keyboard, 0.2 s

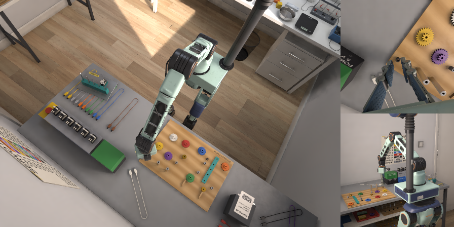R -11 1113 228, 0 100 0, 96 0 28, 23. Base. Camera 1173, 10 91 40, 99 -11 0

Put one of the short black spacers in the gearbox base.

> d1 f7 s1
